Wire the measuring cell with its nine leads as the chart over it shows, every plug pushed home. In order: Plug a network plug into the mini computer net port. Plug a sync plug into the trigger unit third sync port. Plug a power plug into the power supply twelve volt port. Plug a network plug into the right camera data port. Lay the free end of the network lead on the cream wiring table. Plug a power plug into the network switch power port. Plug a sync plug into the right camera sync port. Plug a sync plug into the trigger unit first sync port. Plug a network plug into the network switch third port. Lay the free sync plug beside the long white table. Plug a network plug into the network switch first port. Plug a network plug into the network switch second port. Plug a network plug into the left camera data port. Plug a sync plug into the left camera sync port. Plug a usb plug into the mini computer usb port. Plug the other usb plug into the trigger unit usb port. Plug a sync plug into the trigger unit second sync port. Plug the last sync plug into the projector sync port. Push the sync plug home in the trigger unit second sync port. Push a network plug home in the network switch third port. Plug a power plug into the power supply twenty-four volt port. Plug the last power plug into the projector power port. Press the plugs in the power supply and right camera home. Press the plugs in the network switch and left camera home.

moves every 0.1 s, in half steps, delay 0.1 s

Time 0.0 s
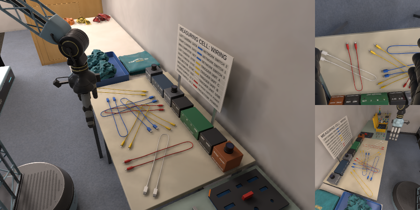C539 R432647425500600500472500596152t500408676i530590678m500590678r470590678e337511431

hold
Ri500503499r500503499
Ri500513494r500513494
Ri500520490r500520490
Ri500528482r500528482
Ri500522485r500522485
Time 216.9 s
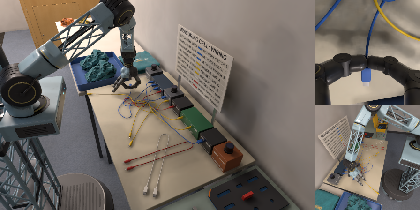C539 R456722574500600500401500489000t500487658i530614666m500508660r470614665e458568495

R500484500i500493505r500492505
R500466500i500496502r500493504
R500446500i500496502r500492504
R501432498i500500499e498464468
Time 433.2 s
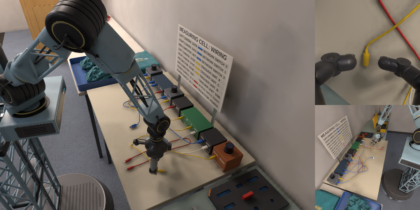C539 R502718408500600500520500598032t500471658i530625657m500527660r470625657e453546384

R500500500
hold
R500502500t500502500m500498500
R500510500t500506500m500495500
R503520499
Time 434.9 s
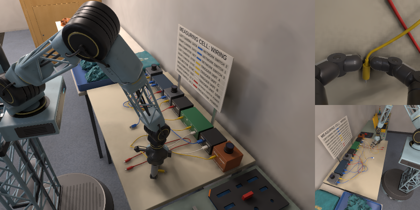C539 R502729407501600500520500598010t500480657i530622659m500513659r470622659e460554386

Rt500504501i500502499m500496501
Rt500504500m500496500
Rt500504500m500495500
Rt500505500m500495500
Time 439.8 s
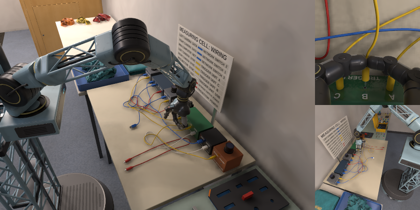C539 R532721478492600497459500591000t500487658i530595676m500508661r470595676e480573417

R506502502
R506504502
R506502502498498499500
R505498504498494499500
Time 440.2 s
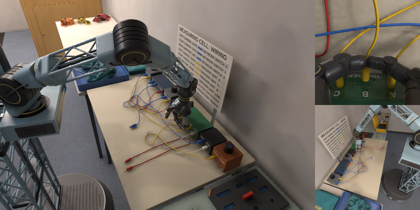C539 R534721479492600497459500591000t500487658i530595676m500508661r470595676e481575418

R505494504500492500500
R506492502500492500500
R506494502500494500500
R503496503
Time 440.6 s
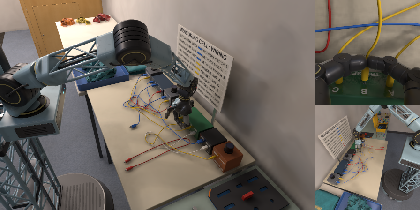C539 R535720479492600496454500589000t500487658i530595676m500507661r470595676e481575419

hold
hold
R506498502501496498500
R510496503501492498500
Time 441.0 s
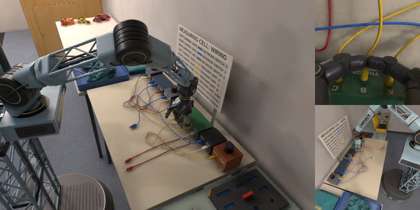C539 R535720479492600496454500589000t500487659i530595676m500507661r470595676e481575419

R513496504500490500500
R515498507500490500500
R517500507
R516498509
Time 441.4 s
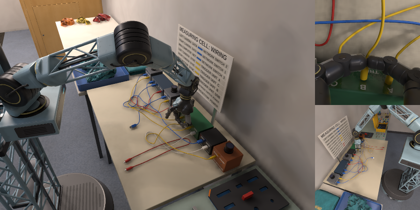C539 R536720480492600495448500585000t500487659i530595676m500507661r470595676e481576419

hold
R511498506501498498500
hold
hold
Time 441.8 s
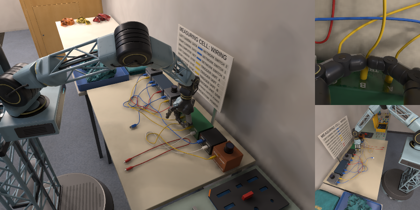C539 R537720480493600495447501585000t500487659i530595676m500508661r470595676e482577419

R504498501t500507495i500503499m500489493r500503499
R500498500t500502497i500514492m500497496r500514492
R498500499t500497499i500521488m500505499r500522487
R496500499t500495499i500521487m500509499r500520488
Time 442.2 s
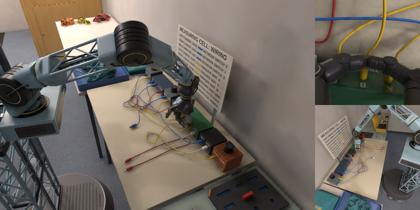C539 R537720480493600495447501585000t500486659i530602673m500508660r470602673e481576419

R496496499t500495499i500518487m500509500r500516489
R494492498t500496500i500511491r500510492
R496488499t500498500i500507494m500502500r500505495
R496482499r500504496
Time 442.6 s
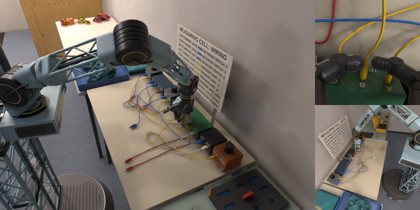C539 R536719480493600495447501585011t500482658i530623659m500517660r470621660e481575419

R494472498r500503497
R490464497500502500500t500498500m500501500
R484460497500510500500t500495500m500505500e485470487
R477460499500522500500t500492500m500508500r500505496
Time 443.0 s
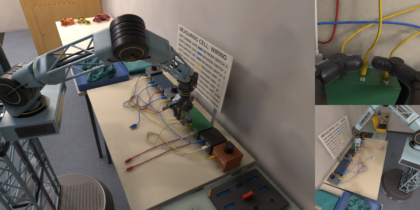C539 R535713479493600495448501586013t500481658i530625657m500517660r470621660e479571418

R468466501502544501500t500491500m500509500
R462472501502564501500
R460480502500576500500r500501499
R457486503501580498500
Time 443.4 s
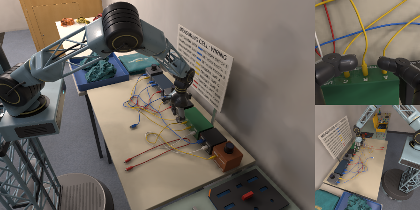C539 R528706480493600499481500598030t500472657i530625657m500526660r470625657e474562417

R454492506501582498500
R452496506501582498500
R452498506500582500500e472458535
R452498506500582500500e472460537
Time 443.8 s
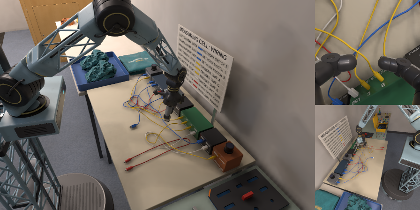C539 R519705481495600502538500592032t500471657i530625657m500527660r470625657e468551424

R454498506498582499500e469460545
R454498506498582499500
R451500508498580499500
R452500506498580499500
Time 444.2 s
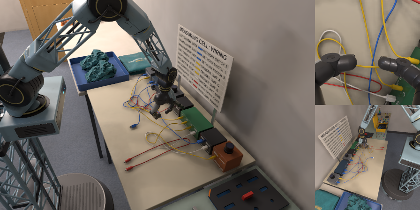C539 R509705482497600504583500556032t500471657i530625657m500527660r470625657e462543433

R451500508498582499500
R451498508498582499500
R451498508497582501500
R454498506497582501500
